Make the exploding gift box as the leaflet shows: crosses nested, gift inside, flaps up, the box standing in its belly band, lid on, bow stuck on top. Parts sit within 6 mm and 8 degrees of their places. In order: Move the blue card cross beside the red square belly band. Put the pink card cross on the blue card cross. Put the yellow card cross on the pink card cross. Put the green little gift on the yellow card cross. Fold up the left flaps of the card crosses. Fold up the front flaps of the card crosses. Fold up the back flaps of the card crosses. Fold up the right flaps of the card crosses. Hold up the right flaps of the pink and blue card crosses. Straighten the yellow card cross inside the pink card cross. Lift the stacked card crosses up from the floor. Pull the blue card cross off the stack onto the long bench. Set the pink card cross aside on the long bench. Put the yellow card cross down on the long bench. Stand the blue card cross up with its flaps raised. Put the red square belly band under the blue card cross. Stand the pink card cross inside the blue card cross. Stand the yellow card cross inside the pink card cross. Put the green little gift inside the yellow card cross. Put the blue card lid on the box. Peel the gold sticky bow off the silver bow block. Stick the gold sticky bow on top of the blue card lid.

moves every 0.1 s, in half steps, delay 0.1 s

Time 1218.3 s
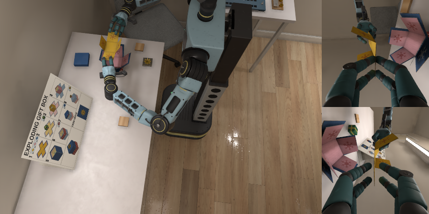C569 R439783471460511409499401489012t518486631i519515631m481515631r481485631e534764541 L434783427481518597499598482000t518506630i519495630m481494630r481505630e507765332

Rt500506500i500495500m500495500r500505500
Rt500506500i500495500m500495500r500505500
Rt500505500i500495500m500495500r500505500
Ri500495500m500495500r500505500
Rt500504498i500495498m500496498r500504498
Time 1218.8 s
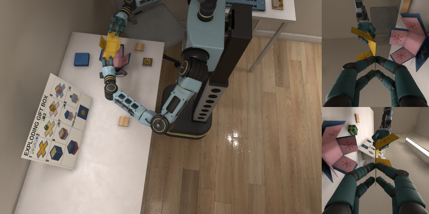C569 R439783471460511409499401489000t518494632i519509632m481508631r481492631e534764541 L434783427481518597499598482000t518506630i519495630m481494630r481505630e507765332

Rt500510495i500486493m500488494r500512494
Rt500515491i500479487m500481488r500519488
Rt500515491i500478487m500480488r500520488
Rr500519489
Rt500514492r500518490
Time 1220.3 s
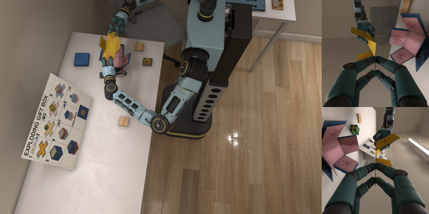C569 R439782471460516410498401484000t518496631i519507631m481506630r481495630e534762543 L434783427481518597499598481000t518506630i519495630m481494630r481505630e507765332

R503480494534500495500 L502494502496500501500e491488495
R501480494536500495500 L502496502496500501500
R501482494536500495500 L502496500496500501500
R501482492536500497500 L502496500496500501500
R501482492536500497500 L502496502496500501500
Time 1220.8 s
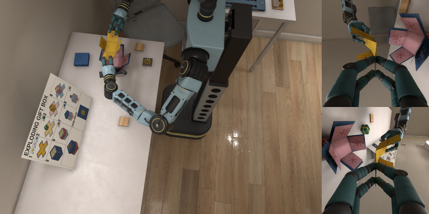C569 R439779470461538416495408461000t518496630i519507631m481506630r481495630e530752548 L434782427481521596498598478000t518506630i519495630m481494630r481505630e506763330

R501482492536500495500 L502496502496500501500
R501482492536500495500 L504496499496500501500
R501482490534500495500 L504494499496500501500
R500484488534500495500 L502494500496500503500t501490495i500518490
R500486486536500495500 L502494500496500503500
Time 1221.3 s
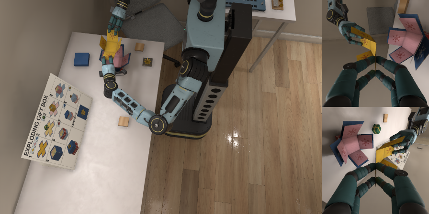C569 R439776469462558428493421439000t518496630i519507631m481506630r481495630e525744549 L434782428482524595498597476000t518506630i519495630m481494630r481505630e505762330

R500486486536500495500 L502496500496500501500
R500486486536500497500 L502496500496500501500
R502486486536500497500 L502496500496500501500
R502488486536500497500e454472476 L502496500496500501500
R500488486536500495500 L502494500496500501500
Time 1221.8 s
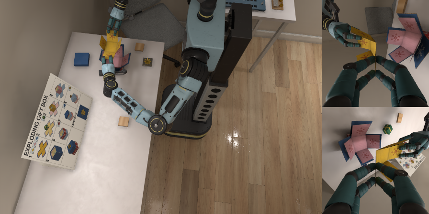C569 R439774466464575445491438422000t518496630i519507631m481506630r481495630e517739546 L434781427481526595497596473000t519506630i519495630m481494630r481506630e505760329

R500488486536502495500 L502494502496500501500
R500488484536502495500 L504494501496500501500
R500488484536500497500 L504496501496500501500
R500490482536500497500t500513493i500478486 L504496501496500501500
R500492482536500497500 L502496502496500501500
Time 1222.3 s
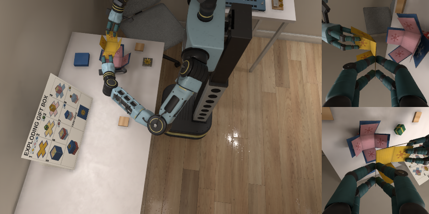C569 R438772464467588466489460409000t518496630i519507631m481506630r481495630e507734539 L434780428481529594497595470000t519506630i519495630m481494630r481506630e504759328

R502492482536500495500 L502496500496500501500
R500494482536500495500 L502494500494500501500
R502494482534500495500
R500496482536500497500 L504494501496500501500t500490495r500479487
R502496482536500497500 L502496502496500501500
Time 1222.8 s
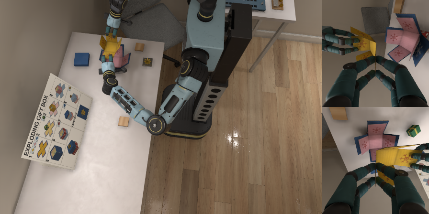C569 R438771460470595488489484402000t518496630i519507630m481506630r481495630e498729529 L434780428481532593497594467000t519506630i519495630m481494630r481506630e503758328

R502498482536500497500 L502496502496500501500
R500498482536500497500 L502496502496500501500
R499500480534500497500 L502494502496500501500
R500500482534500497500 L502494502496500501500
R500502484532500498500 L502494502496500501500
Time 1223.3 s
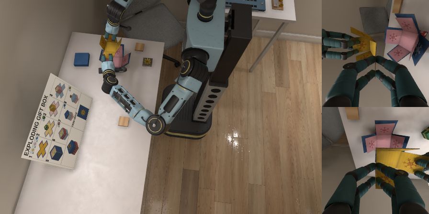C569 R437771457472595512489510401000t518496630i519507630m481506630r481495630e491724516 L434779428481534592497593465000t519506630i519495630m481494630r481505630e502756328

R502502486530500496500 L502496502496500501500
R503502490524500497500
R503500492516500498500 L502498502
R503498495510500501500 L502498502498500500500
hold
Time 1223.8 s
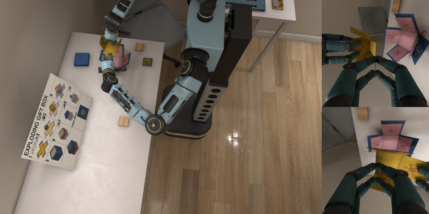C569 R437771454474592531489529405000t518496630i519507630m481506630r481495630e488722505 L434779428481536591497593463000t519506630i519495630m481494630r481505630e502755327

hold
R502500502
L502498502
hold
hold
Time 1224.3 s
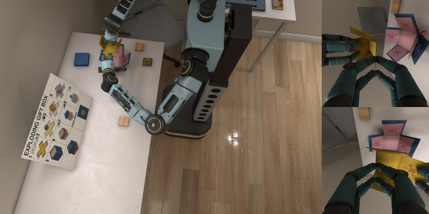C569 R437771454474591533489531406000t518495630i519507630m481506630r481495630e487722504 L434778428481537591496592462000t519506630i519495630m481494630r481505630e502755327

hold
R505500503 L503498504
hold
hold
R503498504 L503498504
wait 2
